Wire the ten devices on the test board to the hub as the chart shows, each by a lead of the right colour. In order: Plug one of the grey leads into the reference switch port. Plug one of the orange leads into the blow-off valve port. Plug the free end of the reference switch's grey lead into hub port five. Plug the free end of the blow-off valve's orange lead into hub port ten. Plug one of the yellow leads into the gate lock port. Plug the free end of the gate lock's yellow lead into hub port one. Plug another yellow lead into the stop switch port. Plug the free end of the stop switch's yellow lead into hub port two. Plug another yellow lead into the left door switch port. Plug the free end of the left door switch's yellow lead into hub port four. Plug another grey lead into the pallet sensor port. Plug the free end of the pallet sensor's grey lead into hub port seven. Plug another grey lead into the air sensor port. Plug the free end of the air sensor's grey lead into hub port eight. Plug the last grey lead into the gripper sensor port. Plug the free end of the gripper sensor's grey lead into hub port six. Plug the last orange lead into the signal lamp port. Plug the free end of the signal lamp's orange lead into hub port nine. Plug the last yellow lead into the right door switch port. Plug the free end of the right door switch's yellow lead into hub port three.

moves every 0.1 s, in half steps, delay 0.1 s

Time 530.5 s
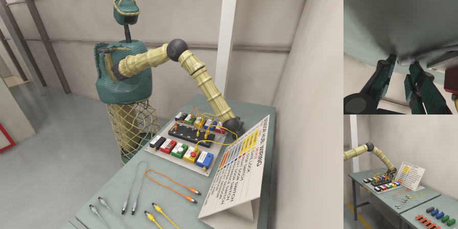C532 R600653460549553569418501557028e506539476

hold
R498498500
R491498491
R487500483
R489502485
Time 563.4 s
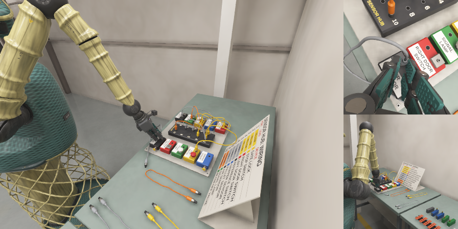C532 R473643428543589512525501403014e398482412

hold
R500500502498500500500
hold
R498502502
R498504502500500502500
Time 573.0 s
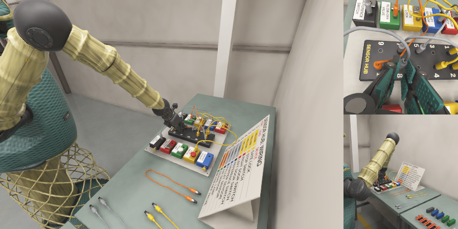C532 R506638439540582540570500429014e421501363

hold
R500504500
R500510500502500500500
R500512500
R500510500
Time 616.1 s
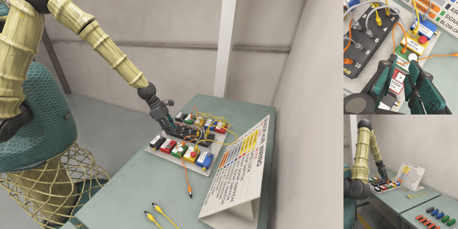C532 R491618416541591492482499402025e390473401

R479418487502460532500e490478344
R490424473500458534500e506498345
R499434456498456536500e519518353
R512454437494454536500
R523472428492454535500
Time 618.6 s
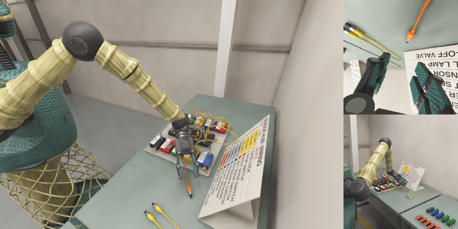C532 R511638357509553416599500511050e432514387

hold
hold
R504530498500502500477
R506556498498506500500e528550502
R506560498
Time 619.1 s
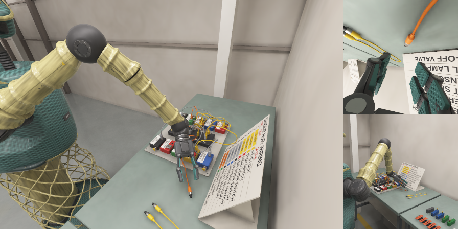C532 R511644356510552415599499511036e435520388

R502546500
R498530500
R498518502
R500510500
hold
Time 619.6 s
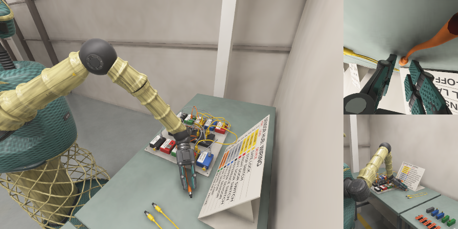C532 R512653356508552415600499509027e438526389

R500504500500500500490
R500504500500500500490
R500504500502500500475
hold
hold
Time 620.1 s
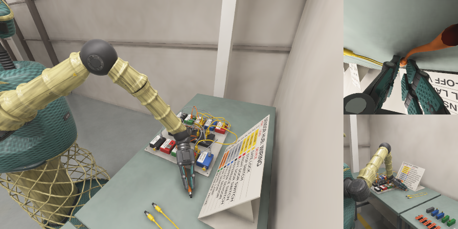C532 R512653356508552415600499509014e438526390

hold
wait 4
Re503504480
Re505506454
Re508510437
Re508514431
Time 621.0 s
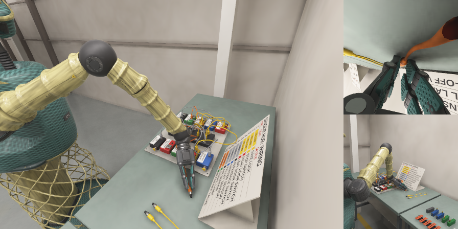C532 R512653356508552415600499509014e438527385

Re508520431
Re506522431
Re506524431
R500504498e506528431
Re504530434
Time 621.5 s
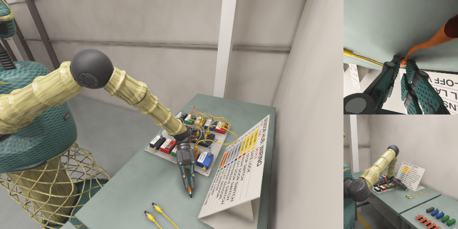C532 R512653357508552415600499509014e439531368

Re502532438
R500502498e502536438
R500490498e497516458
R502468498504504502500e491484483
R504438504510514501500e483466485
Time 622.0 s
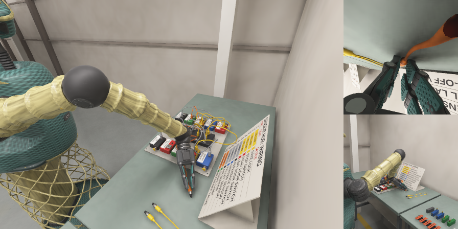C532 R512652356508552415600500509014e439536353

R505414514518526499500e478462475
R505406522524534498500e478466471
R504406534526538498500e480470477
R501410548528540496500e485476483
R498416560530542494500e487480487
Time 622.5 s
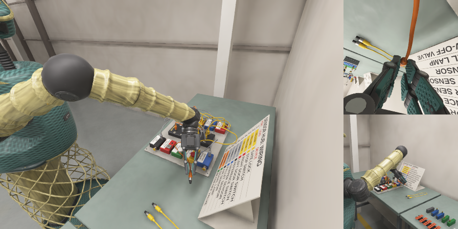C532 R513630362488568428598499482014e434527347

R494424565530544492500e489484489
R492434567529544490500e489484489
R491444571529544486500e487484485
R489450573527544484500e485484483
R485456573525544482500e483482479
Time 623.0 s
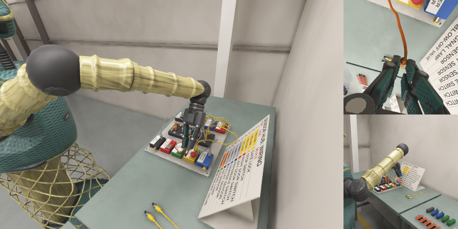C532 R511613378473585454586499449014e431523344

R483462575525544480500e480478475
R481468577525544478500e478476475
R481472577523544477500e475472478
R479478580520544475500e473470480
R477484584518544473500e473466486
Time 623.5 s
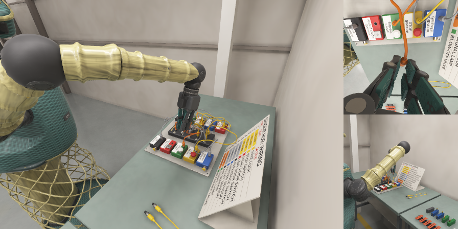C532 R507603400481597485556499417014e424515338

R476488588516544473500e474462496
R476492590512544471500e475458510
R476500592510544469500e476452528
R476506594508544469500e475446548
R476514596506544470500e477442572
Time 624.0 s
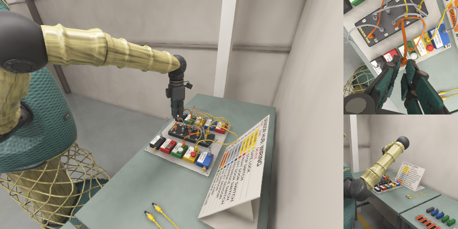C532 R501601423505600500518499402014e417503344

R478522600504544468500e478440600
R482532597500542468500e480442628
R486542595498540470500e483454647
R492554587496538472500e494478649
R497566576494536472500e501500646
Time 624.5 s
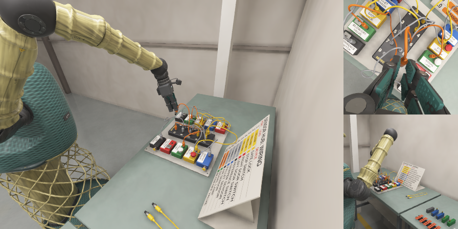C532 R497608446529596494482500402014e414491370

R502578562492536474500e502514654
R507586548490534477500e507532646
R512584531491528481500e512542619
R515570513495518486500e513540579
R510556501497508492500e513532545
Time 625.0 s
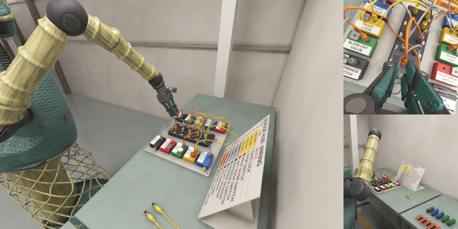C532 R499627461544586476453500412014e416497406

R506542498e512524523
R502528498500500500500e509516513
R500512500e504506506
Re502502502
hold
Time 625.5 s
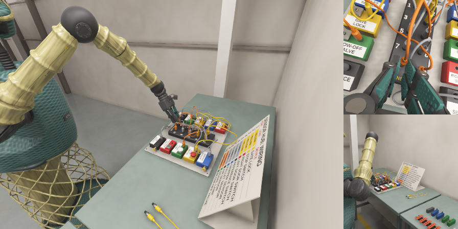C532 R501637461546585473450500414014e419502413

hold
hold
hold
R498504500
R498510500
R500512500
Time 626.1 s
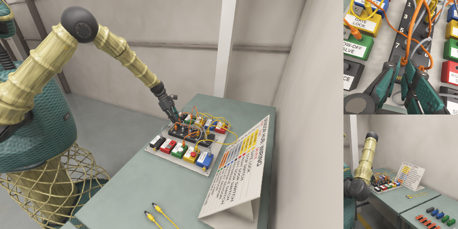C532 R500638461546585474450500414014e419503413

R500510500
R500508500
R500510500
R500510500
R500512500
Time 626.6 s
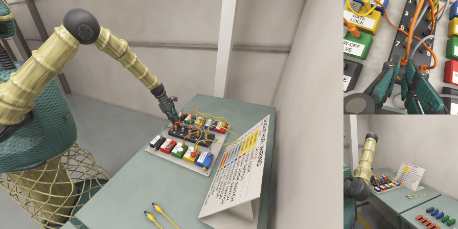C532 R500641461546585473450500414014e419504415

R500514500
R500516500
R500520500e510512497
R500522500502500502500
R500526500
